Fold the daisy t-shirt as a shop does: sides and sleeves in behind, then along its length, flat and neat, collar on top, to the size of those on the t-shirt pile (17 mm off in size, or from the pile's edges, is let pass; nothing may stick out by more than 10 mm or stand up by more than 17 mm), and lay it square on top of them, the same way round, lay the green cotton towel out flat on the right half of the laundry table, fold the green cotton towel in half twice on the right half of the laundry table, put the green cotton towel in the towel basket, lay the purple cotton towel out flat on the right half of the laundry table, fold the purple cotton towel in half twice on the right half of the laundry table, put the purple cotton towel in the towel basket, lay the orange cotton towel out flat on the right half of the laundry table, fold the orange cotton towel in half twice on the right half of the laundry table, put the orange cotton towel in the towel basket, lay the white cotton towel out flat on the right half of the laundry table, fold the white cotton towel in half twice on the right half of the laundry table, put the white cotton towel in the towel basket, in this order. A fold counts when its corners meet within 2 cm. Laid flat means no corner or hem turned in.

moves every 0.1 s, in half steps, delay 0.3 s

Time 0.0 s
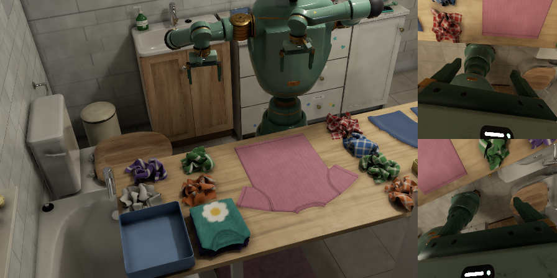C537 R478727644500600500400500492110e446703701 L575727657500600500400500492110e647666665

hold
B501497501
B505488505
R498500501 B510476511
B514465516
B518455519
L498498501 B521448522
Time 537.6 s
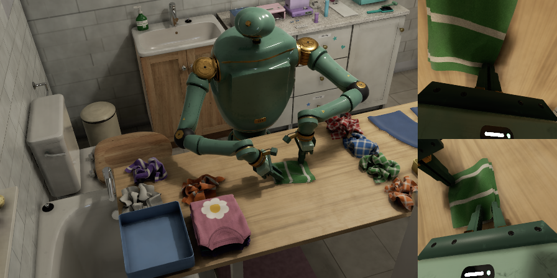C537 R551803575567574505501506400021e454774611 L575806598493600499488500599004e638749640

R500500500500500500497
R501500502500500500497
R501500502500500500497
R500498500500500500497
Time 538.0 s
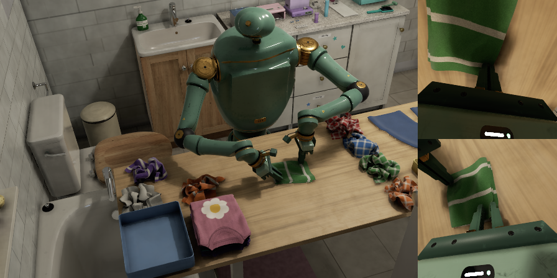C537 R550804574567574505501506400015e454774611 L575806598493600499488500599004e638749640

hold
R500500500500500500497
hold
R501500502500500500497
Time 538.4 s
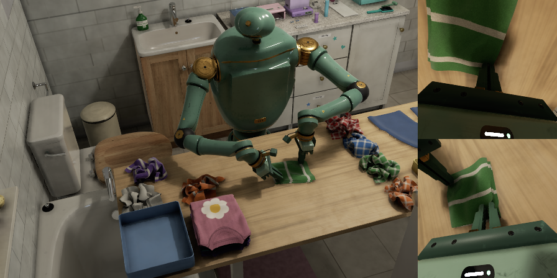C537 R550804574567574505501506400009e454774611 L575806598493600499488500599004e638749640

hold
hold
R500500500500500500507
hold
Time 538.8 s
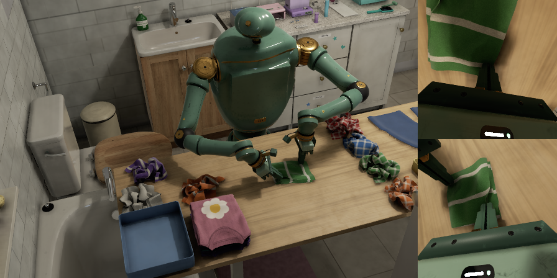C537 R550804574567574505501506400002e454774611 L575806598493600499488500599004e638749640

hold
R500498500506506500500
R498498499513512501500
R497500497516516500500
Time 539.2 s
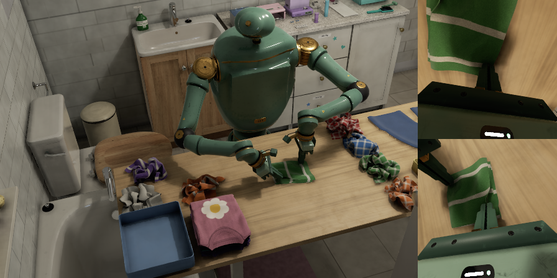C537 R550804574567574505501506400002e454774611 L575806598493600499488500599004e638749640

R497500497520520498500
R497498497524524497500
R497498497524524497500e499506504
R496498495524524497500
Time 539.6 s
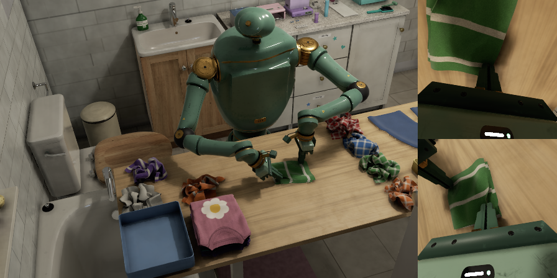C537 R550804574568573506492516402002e453773611 L575806598493600499488500599004e638749640

R497498497525524499500
R497498497523524500500
R499498496522524498500
R499498496524522497500
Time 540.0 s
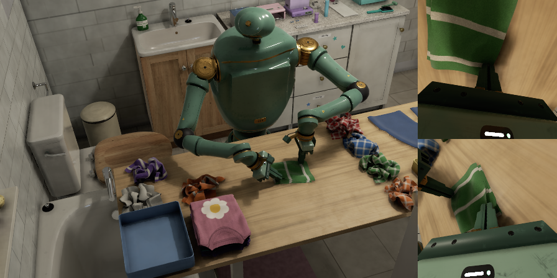C537 R549803573570571507477532408002e453774612 L575806598493600499488500599004e638749640

R497498497524522497500
R497500497522524498500
R499500496522522498500
R499498498518518499500
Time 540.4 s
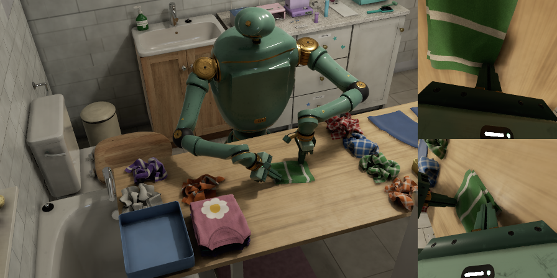C537 R549803572572569507462547420002e452774612 L575806598493600499488500599004e638749640

R498498499513512501500
R498500501506506500500
R500500500
hold
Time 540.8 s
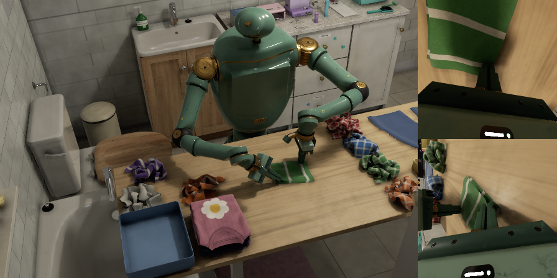C537 R548803571574567506452559436002e451774612 L575806598493600499488500599004e638749640

hold
hold
R498500499506504498500
R498502499510510499500
R497504497515514500500
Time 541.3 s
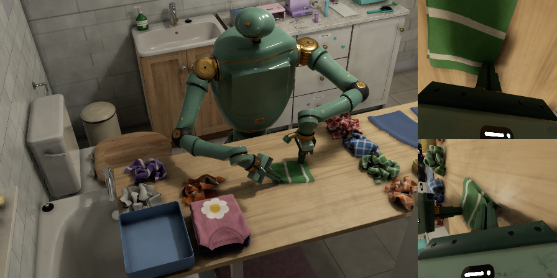C537 R548803571574567506450561439002e451774612 L575806598493600499488500599004e638749640

R495502497518516499500
R495502497520516498500
R497504497520516498500
R498504499516514500500
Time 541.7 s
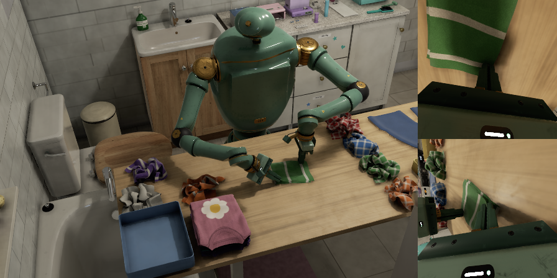C537 R548804571575566506447565446002e451774612 L575806598493600499488500599004e638749640

R498500499510510499500
hold
hold
hold
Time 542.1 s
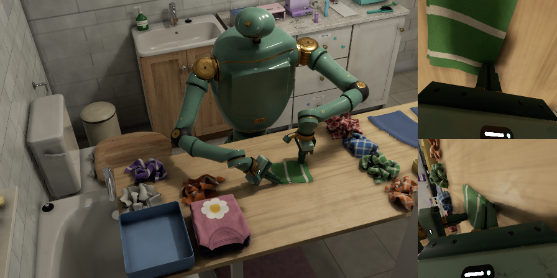C537 R547804570576564507442572462002e450774613 L575806598493600499488500599004e638749640

hold
hold
R501498504500500500515
R504496505500500500508
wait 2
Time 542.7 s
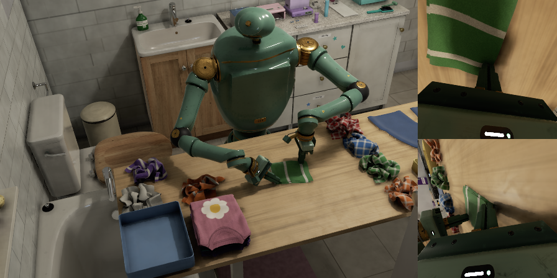C537 R547804570577564506442573464002e450774613 L575806598493600499488500599004e638749640

hold
hold
hold
R501500498
R502498491
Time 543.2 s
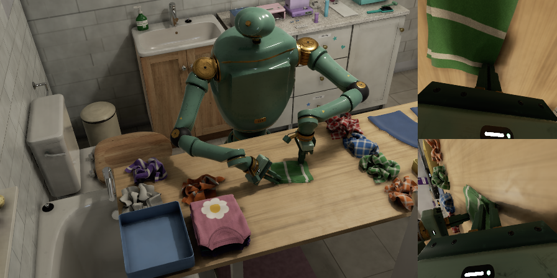C537 R547804570577564506442573465010e449774613 L575806598493600499488500599004e638749640

R501498487
R498496484
R491492484
R486488485
R480486487
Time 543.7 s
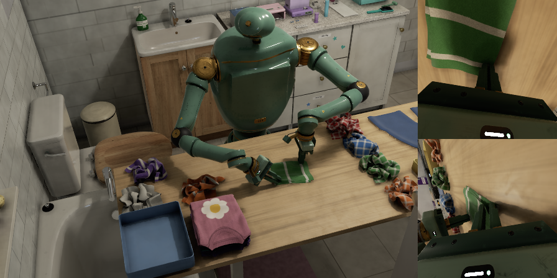C537 R548804569577564506442573464010e450773612 L575806598493600499488500599004e638749640

R478482488
R473474493
R471468500
R474470503
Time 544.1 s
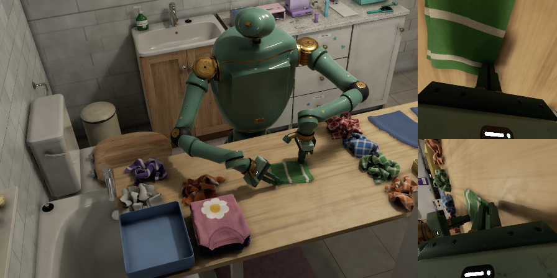C537 R545802566577564506442573464010e450772611 L575806598493600499488500599004e638749640

R483478505
R493488504
hold
hold
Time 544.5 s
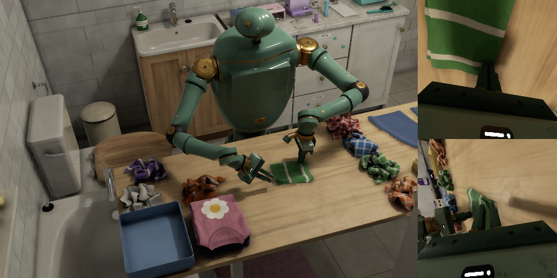C537 R539796565577564506442573464010e445769612 L575806598493600499488500599004e638749640

hold
hold
R504500505497496505497
R507500510490488509500
R511500516485482514500
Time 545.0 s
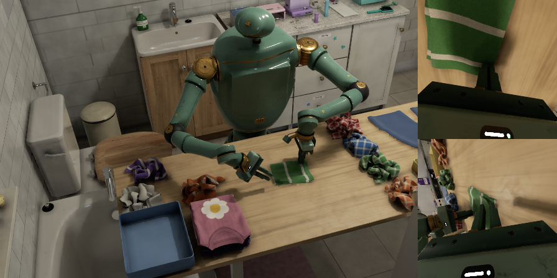C537 R538794566577564506442573464010e444768612 L575806598493600499488500599004e638749640

R512498520482478517500
R514498521481476520500
R514498521481474520500
R512500520481474520500
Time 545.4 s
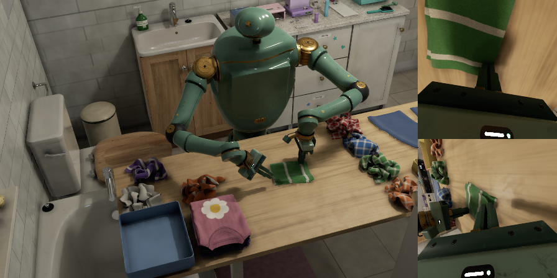C537 R540795568571570508440565453004e446767610 L575806598493600499488500599004e638749640

R510500520480474518500
R509500518480476518500
R509500516481476520500
R508498514479474520500
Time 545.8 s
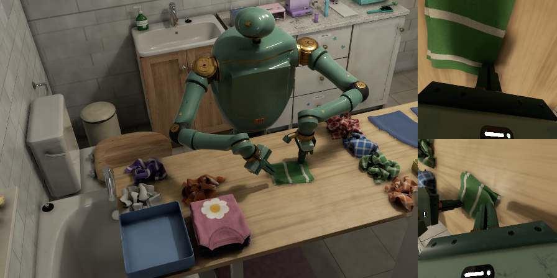C537 R543795572558581509443549434004e450763606 L575806598493600499488500599004e638749640

R510498512481474520500
R510500512481476520500
R509500510483474519500
R511502511486472518500
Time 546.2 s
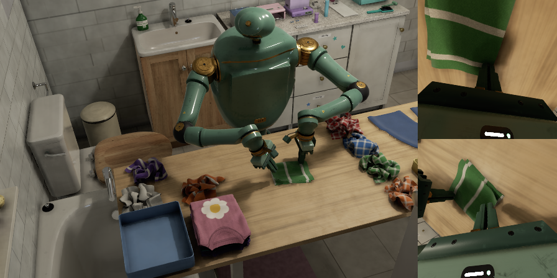C537 R544794575544590506451529418004e455760602 L575806598493600499488500599004e638749640

R511508511491470519500
R510514512493470519500
R510516514493468519500
R507518510493468519500
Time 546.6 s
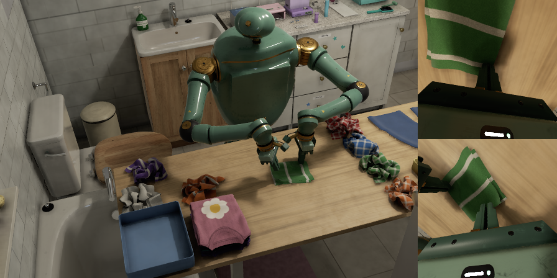C537 R547795577530595503466513407004e462756599 L575806598493600499488500599004e638749640

R507520509491468519500
R505518505491470519500
R503516503492472517500
R499518498497482511500
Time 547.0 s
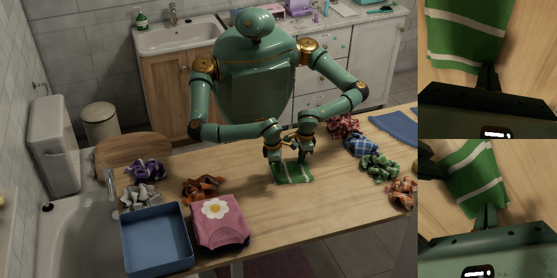C537 R549799580516599503488505401004e470754597 L575806598493600499488500599004e638749640

R496520493
R495518489e500518506
R494510485
R495504483
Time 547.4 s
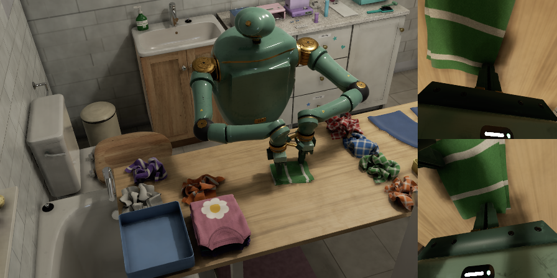C537 R549803580505600501504501400004e476754597 L575806598493600499488500599004e638749640

R497504482
R498504484
R496502487498500499497
R494502487
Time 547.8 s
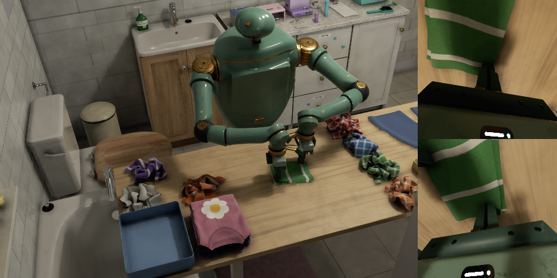C537 R548805576505600501504501400004e476756597 L575806598493600499488500599004e638749640

R494504487500500500505
R494504487
R496504487500500500497
R495504489
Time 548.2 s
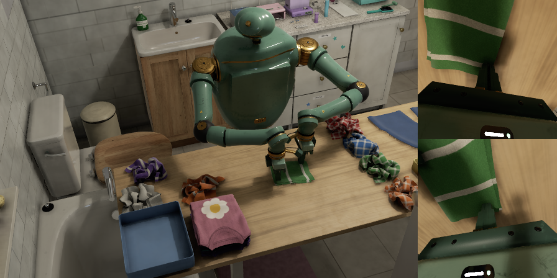C537 R547806573506600500504500400002e476757598 L575806598493600499488500599004e638749640

R496504493
R497504497500500500506
hold
hold
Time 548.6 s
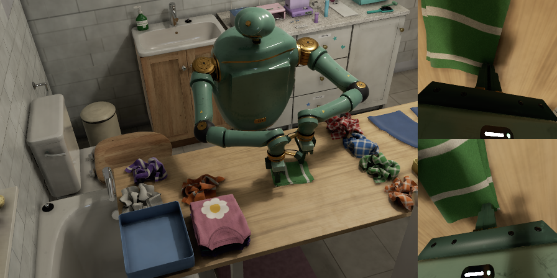C537 R547806571506600501504500400000e476757598 L575806598493600499488500599004e638749640

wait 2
R498498501 L502496499
R498492501 L502490501
R498484501 L500484500
R500474500498500501500 L498480501
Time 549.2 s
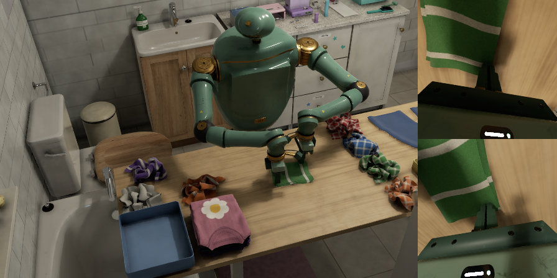C537 R546806571506600501504501400002e476757598 L575806598493600499489500599004e638749640

R499468504492500500500 L500476500499500502500
R499462511485498500500 L504472499498500507500
R497456528479498500500 L507468496499500511500
R500448544475498499500 L510468493501500512500
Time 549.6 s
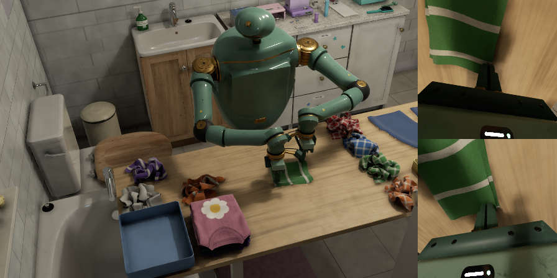C537 R546803570506600500504500400002e476755597 L575803598493600499488500599004e639747639

R502450553475496499500 L516466491499500513500
R507458556475496499500 L520466490499500511500
R512472557470496498500 L518470491499500511500
R516486558468496497500e518494497 L516476491499500513500
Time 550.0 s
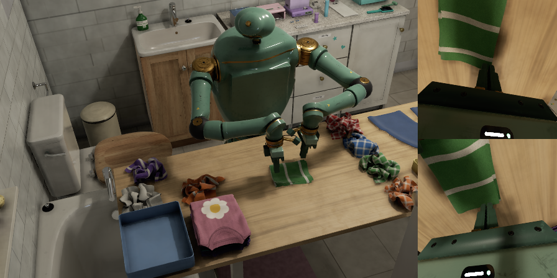C537 R546794576506599486505485401002e472750596 L576797597486599498488500599004e642745641

R519496559468496497500 L515478494497500513500
R519500561468494497500 L513480494497500513500
R519504561468494497500 L512484497499500513500
R519508561468494497500 L513488496499500511500
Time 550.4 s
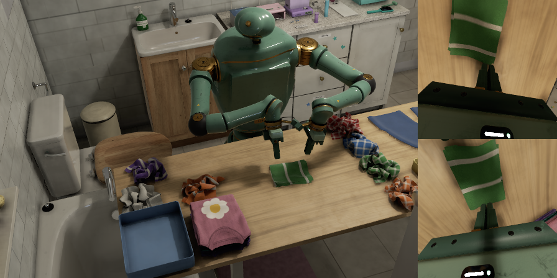C537 R548788588509593464508464407002e473746594 L580791595478597498488500599004e646744644

R518510549475496499500 L512492497498500509500
R514508536483496499500 L508494498500500506500
R507506519
hold
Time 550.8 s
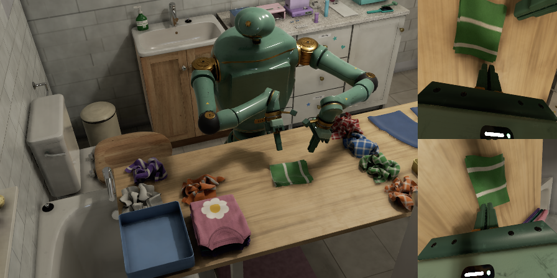C537 R553789601513581443510442419002e484743594 L583787594469595497488500599004e650744648

hold
L501500502
hold
hold
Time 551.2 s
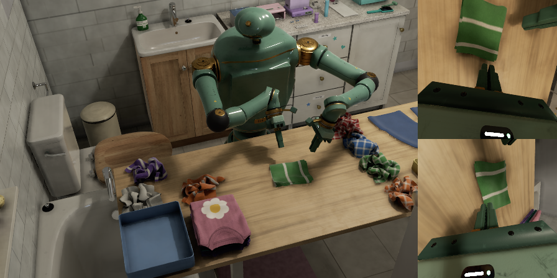C537 R555790605515577437511436424002e490742595 L584787593466594497488499599004e650745649

hold
R503504497501502502524 L489508497499500504500
R507510494503502503500e501518504 L479518491499498511500
R511518489507502504500e499526504 L471528487496496516500
R514522484507504504500e499524504 L467532484495496520500
R511526480508504506500 L465536487496496522500
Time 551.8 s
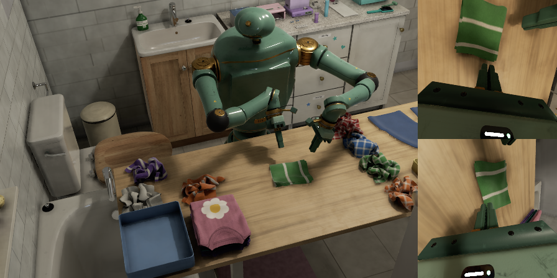C537 R555790605514577438511436424004e490742595 L583787593465594496489500599004e650745649

R507528481510502506500 L470534490496496522500
R502530485509500504500 L478536494496498516500
R501528487509500502500 L484532496497500511500
R501526489508500500500 L487530499498500509500
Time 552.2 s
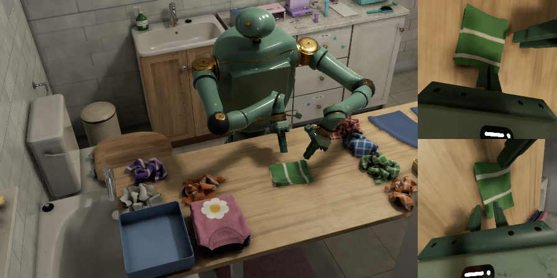C537 R557795601509581442511441420026e490748596 L577794590453588494486500599004e648754650

R502520491506500500500 L493526498498498507500
R502516491504500501500 L496522499499500504500
R502512493504500501500 L496514501
R501508496 L499510502
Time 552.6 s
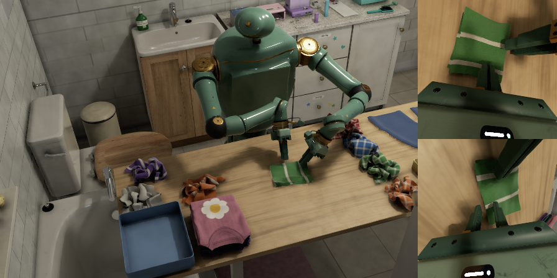C537 R558801598508585448512447416026e488753597 L573801589445583492485500599004e646761652

R500504500 L501506502
L501506502
hold
hold
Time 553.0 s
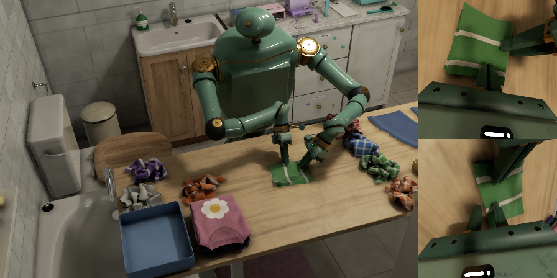C537 R558804596507587451513450414026e487755598 L572805589443582492486500599004e645763653

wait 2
R499500498500500500510
R498500494
R498500492500500500500
R498502492498500499500
R501500487494500500500
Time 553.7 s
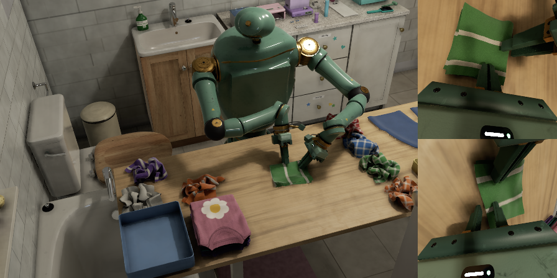C537 R558804596507586450512449415029e487755598 L572805589443582491485500599004e645763653

R502500485494500500500
R503502487496500499500
R502502491496500499500
R502502493
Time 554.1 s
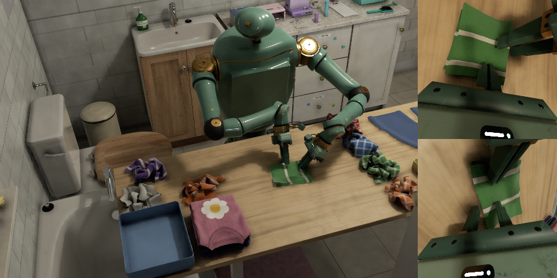C537 R558804595508585449512448415036e487755598 L572805589443582491485500599004e645763653

hold
hold
hold
hold
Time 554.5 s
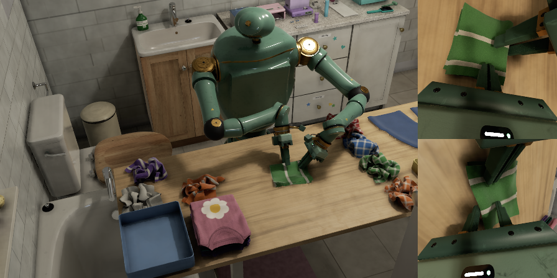C537 R559803593508584447512446417036e487755598 L572805589443582491485500599004e645763653

R501500496496500499500
R502498493493500498500
R502494493491500496500
R500490494489500497500
R501486496489500499500
R503486495489500499500
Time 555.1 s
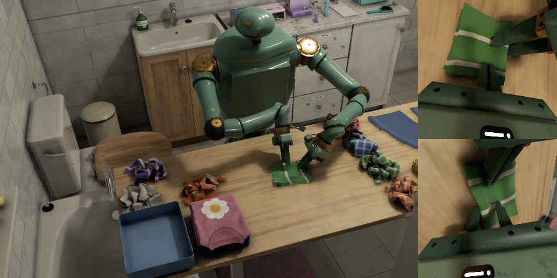C537 R559803592508583445512444418036e487755598 L572805589443582491485500599004e645763653

R500486494489500499500
R500488492491500498500
R500490494493500498500
R499492496494500500500
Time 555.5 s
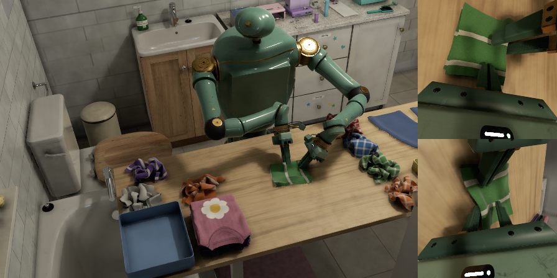C537 R559801591509578439511438422036e487754597 L572805589443582491485500599004e645763653

hold
hold
hold
hold
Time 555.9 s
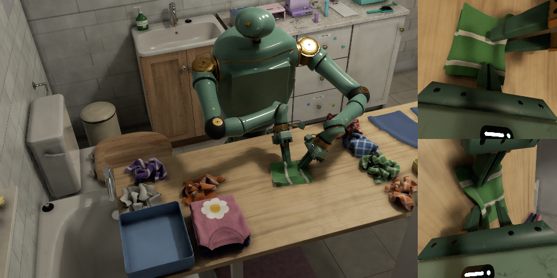C537 R559799590510575434511433426036e487753597 L572805589443582491485500599004e645763653

hold
R499502498
R501506496
R500510494498500499500
R500510492496500499500
R501510489
R503510489498500499500
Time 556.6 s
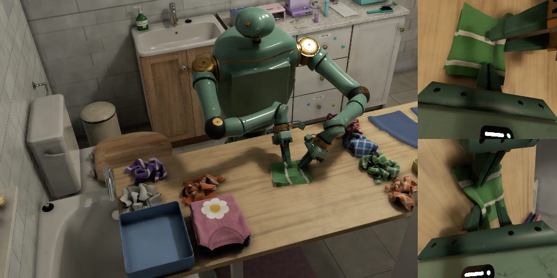C537 R559799589510574434511433426036e487754597 L572805589443582491485500599004e645763653

R502508491498500499500
R501506496498500501500
R499502498498500501500
hold
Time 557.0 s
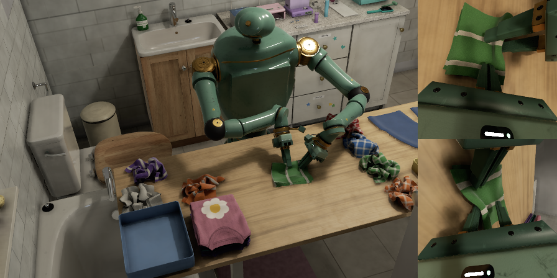C537 R560802587510573432510432428036e487755598 L572805589443582491485500599004e645763653

hold
hold
hold
R501502502
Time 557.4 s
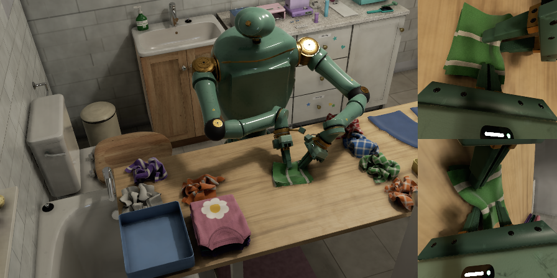C537 R560802586510572431510431429035e487755598 L572805589443582491485500599004e645763653

R500504506498500501500
R499504511496500499500
R499504517
R498504523500500500500
R496504524500500500500
R497504519
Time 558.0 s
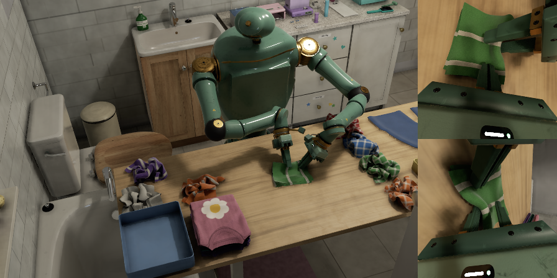C537 R559802587510570429510429431035e487756598 L572805589443582491485500599004e645763653

R498506515
R499506511
hold
hold
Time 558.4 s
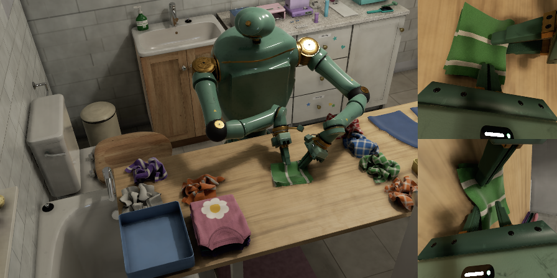C537 R559802590510569428510427432034e488757599 L572805589443582491485500599004e645763653

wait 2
R497502505
R494498502
R486498496
R478498489
R476498490
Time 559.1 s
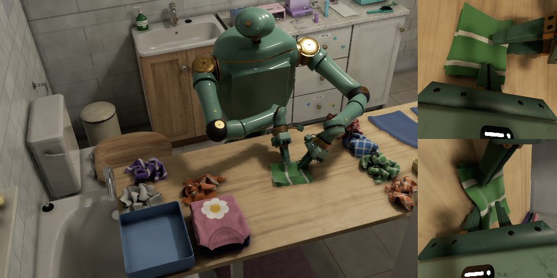C537 R559802591511569428510427432035e488757599 L572805589443582491485500599004e645763653

R475498492
R477498492
R481500491
R493500491
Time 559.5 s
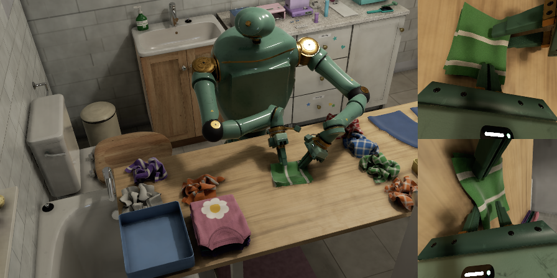C537 R555802589510570429510428431036e484757598 L572805589443582491485500599004e645763653

R509498493
R519498495
R524500497
R527500499
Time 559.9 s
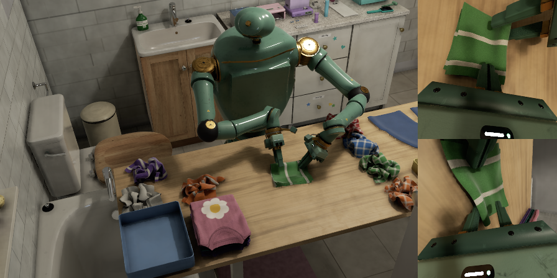C537 R551802587510570429510428431036e480756597 L572805589443582491485500599004e645763653

R525498499
R519500501
R513500503
R507500504
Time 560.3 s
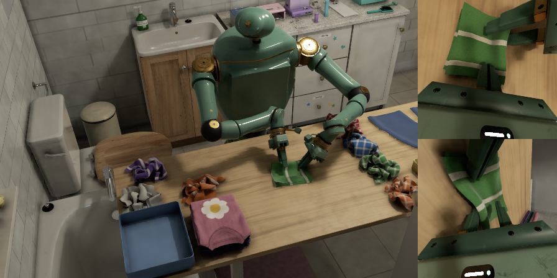C537 R556802586510570429510428431036e484756598 L572805589443582491485500599004e645763653

hold
R500500500
hold
hold
